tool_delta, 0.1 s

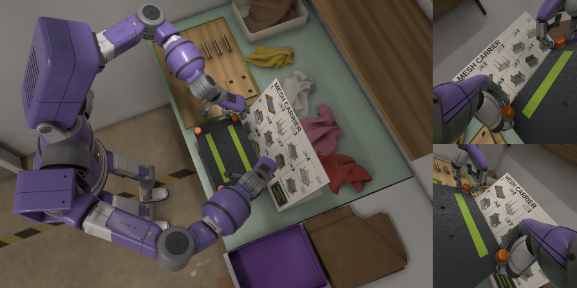R 96 1226 344, 0 100 -1, 58 0 82, 28, tips 14 25 124, 24 68 126, 6 69 125, -10 40 65. L 8 1226 569, -1 100 0, -100 -1 2, 28, tips 15 -25 125, 23 -68 125, 6 -69 125, -10 -40 66. Base. Camera 1414, -5 94 35, 100 5 0

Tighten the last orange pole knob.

R500500500500500464501t500501500i500500500m500500501r500500500 L500499500500499454499t500500500i500499500m500501500r500500500 B500500500
